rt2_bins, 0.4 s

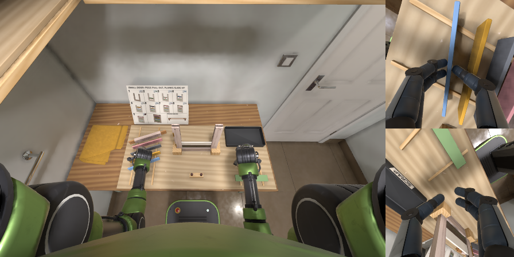R 380 -261 188, 0 0 -100, -86 51 0, 20, tips 0 -19 145, 12 18 147, -12 18 146. L 404 318 53, -14 16 -98, 92 39 -7, 9, tips 0 13 145, 12 -13 146, -12 -13 146. Base. Head 0 60. Camera 98 0 1042, 49 0 -87, 0 -100 0

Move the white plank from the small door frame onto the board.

0 128 128 128 128 128 128 215 128 128 128 128 128 128 128 128 128 127 123 172 128 128 128 220 128 130 128 128 127 128 128 127 128 128 128 128 128 128
